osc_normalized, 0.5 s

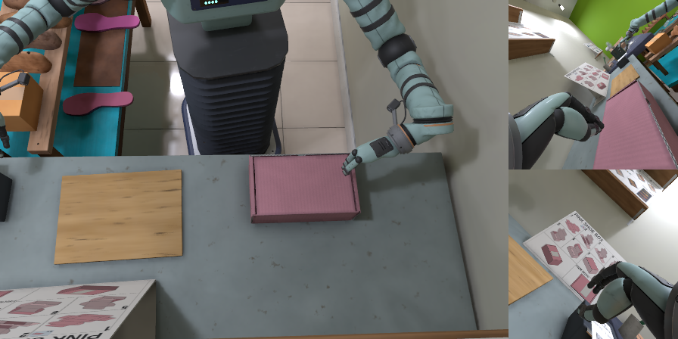R 318 -573 126, 63 0 -78, 77 -7 63, 31, tips 13 18 104, 18 61 105, 3 61 105. L 522 180 152, 11 -41 -91, -25 87 -42, 0, tips 11 -39 103, 17 -39 104, 4 -40 104. Base. Camera 771 -115 981, -32 10 -94, 20 98 4

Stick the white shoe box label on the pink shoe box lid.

[-0.296, -0.534, -0.024, -0.076, -0.077, -0.132, 0.24, 0.000, 0.000, 0.000, 0.000, 0.000, 0.000, 0.000, 0.000, 0.000, 0.000, -0.002, 0.001, 0.000, 0.000, 0.000, 1.00, 0.000, 0.000, 0.000, 0.000, 0.000, 0.000, 0.000, 0.000, 0.000, 0.000, 0.000, 0.000]
